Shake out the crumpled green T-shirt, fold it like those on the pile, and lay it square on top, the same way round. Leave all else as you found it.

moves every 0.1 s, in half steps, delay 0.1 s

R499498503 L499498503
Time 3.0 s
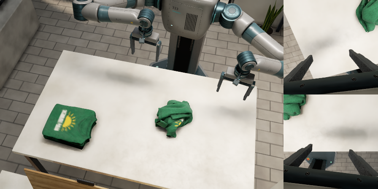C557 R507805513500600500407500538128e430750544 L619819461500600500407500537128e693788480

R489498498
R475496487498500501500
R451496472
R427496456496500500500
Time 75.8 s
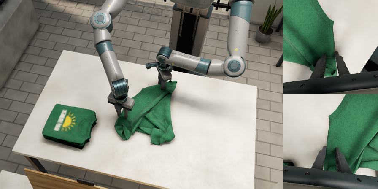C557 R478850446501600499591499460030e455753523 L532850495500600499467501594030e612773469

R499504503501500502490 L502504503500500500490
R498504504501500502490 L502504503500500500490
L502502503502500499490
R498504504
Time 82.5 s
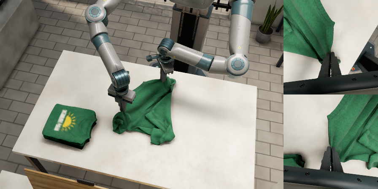C557 R479832446500600499591500460003e449745524 L532832494500600500467500594003e612766465

R503470505 L503472498
hold
hold
hold
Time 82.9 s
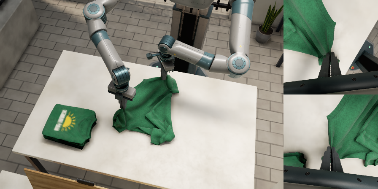C557 R479828447500600499591500460003e448741524 L533828493500600500467500594003e612763464

hold
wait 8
R499482503500508500497 L510484496501502502497
R499464506502516499500 L518468491501504502500
R501436509502528499500 L527442483499508503500
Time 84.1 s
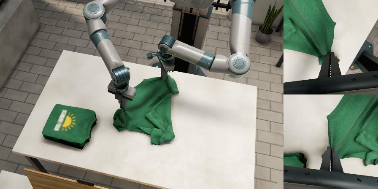C557 R479827447500600500591500458003e448741524 L533827493500600501468499595003e612762464

R502416515503536498500 L532422480499512503500
R506404520503540498500 L536406470499514506500
R507398522505542497500e483450503 L540398465500516504500e551430475
R509396525505544497500e484446505 L541398460500516504500e552426477
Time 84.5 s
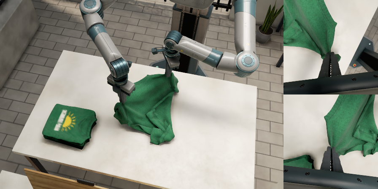C557 R479813449501600501580499440003e445735525 L538814489497600500474499597003e618755461

R510394527505546497500 L542398457499516503500
R511394529505544497500 L540400456499516503500
R510396527504544495500 L539400454499518503500
R509398525502544496500 L539400454500520504500
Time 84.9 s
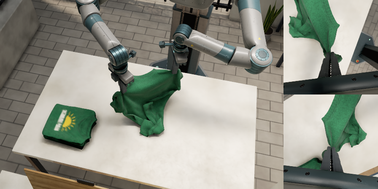C557 R481796453503600502562499422003e441726527 L545798481495600500483499599003e627743457

R512402526502544496500 L540400451500522504500
R514404526502544496500e489452512 L540400451499522506500
R516406530503544493500e489450512 L537402450499522506500
R519404533503544493500 L536404451499522506500
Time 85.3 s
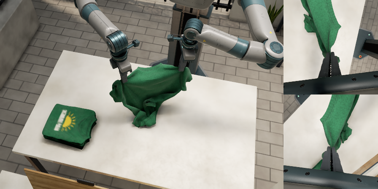C557 R483780457506600502541499409003e438718530 L551781472492600501495498600003e637733456

R521404537503544493500 L533404451500522504500
R519402538504544495500 L529404453500522504500
R519402538504544495500e495472508 L526404455500522504500e528436503
R521400537502544496500e494448516 L521404458499524503500e525424506
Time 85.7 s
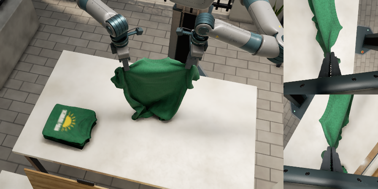C557 R486764462510599501516499401003e435710533 L556765464489599503508498600003e644724456

R523400540501544497500 L519400459498524504500e520422506
R522396543501544497500 L516398462499524503500e514420508
R524396546500544496500 L517394463499524503500e511420510
R525396548500544496500 L513390464499524503500e503410512
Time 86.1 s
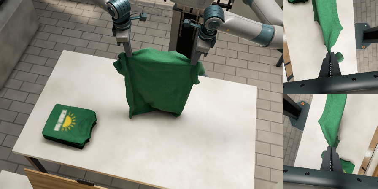C557 R490747468512599498490499400003e434700537 L559749457487599504522499598003e648711457

R527400547500544496500 L509392466499524503500e497414514
R526412541501538497500 L505404471499520503500e494426513
R522430531501530497500 L504426476499516503500e491438513
R515456519 L503454486e494458509
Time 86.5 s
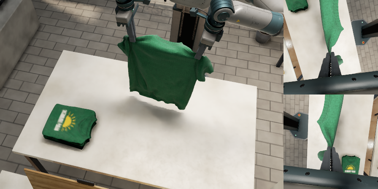C557 R494732475513599494467499406003e433691541 L561732451486599506534499594003e648697459

L500476493498506501500
hold
hold
L499498503500500500500
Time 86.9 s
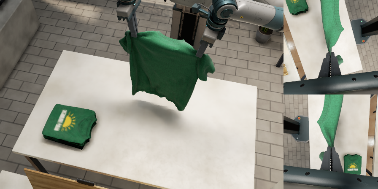C557 R495728476513599494462499407003e434687542 L561728449486599506537499593003e648691461

hold
hold
L502498503
hold
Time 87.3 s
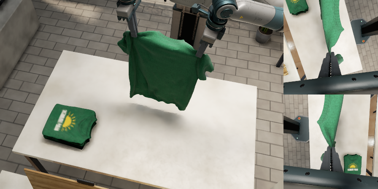C557 R495728476513599494462499407003e434687542 L561728449486599506537499593003e648691461

R499498503
R499498503500502500500
hold
hold
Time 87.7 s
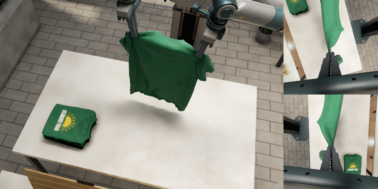C557 R495728476513599494462499407003e434687542 L561728449486599506537499593003e648691461

hold
hold
hold
R499486498 L499486498
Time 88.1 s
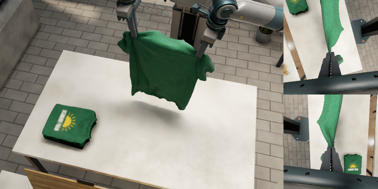C557 R495728476513599494462499408003e434687542 L561728449486599506537499593003e648691461

R493422481 L492424479
R486348459 L482352457
R485326453e576410471 L477330453e415406516
R491376470 L485380469
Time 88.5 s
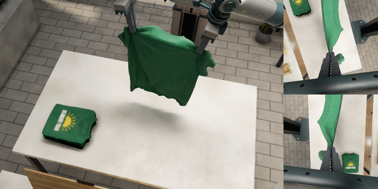C557 R493713472514599494462500408003e437682540 L559714444486599507537499593003e644687461

R503466501e517466504 L498466501e489464512
R517566539e469510526 L513560539e548492512
R530638571e438548537 L524626568e583524507
R538674590500500500500e430574535 L528660586e590552500
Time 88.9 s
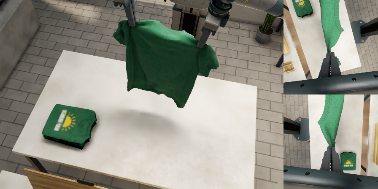C557 R494710472513599494462499408003e442674540 L559710444486599506537500593003e640678464

R533648578e444570524 L525638577
R522592550 L516584551
R505502504 L500498504
R489418460 L488414458
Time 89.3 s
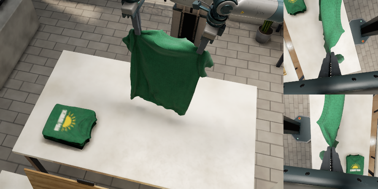C557 R499732483513599493462499408003e432684546 L562730455486599506537500593003e653685464

R476354428e563436465 L477354427e423436506
R473328416e584414461 L473328416e403406519
R479360433e576422471 L480358435e418412523
R489416464e550450485 L489414464e451442519
